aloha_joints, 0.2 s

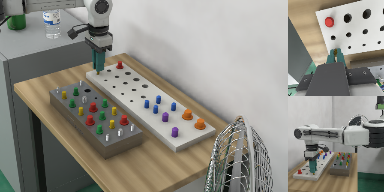R joints -72 78 89 85 -78 -90 -14, 793 229 851, 0 0 -100, 0 -100 0, 11. Torso joints 358. Base. Camera 120 -882 1560, 52 66 -54, 80 -59 5
[-1.250, 1.366, 1.556, 1.488, -1.365, -1.571, -0.236, 0.11, 0.358, 0.000, 0.000, 0.000]

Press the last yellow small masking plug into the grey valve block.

[-1.258, 1.392, 1.527, 1.539, -1.391, -1.611, -0.273, 0.00, 0.358, 0.000, 0.000, 0.000]
